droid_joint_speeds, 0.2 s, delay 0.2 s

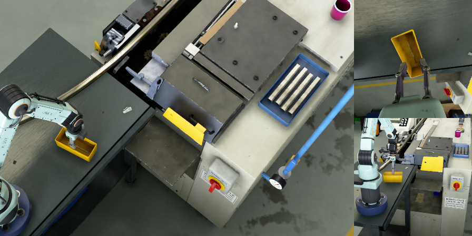R joints -7 33 -19 127 -12 21 -101, 305 -32 236, 2 3 -100, 99 12 2, 31. Camera -87 -580 1992, 34 19 -92, 63 -77 8

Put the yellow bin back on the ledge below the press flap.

[0.24, -0.03, 0.00, 0.07, -0.19, -0.17, 0.47, 0.66]
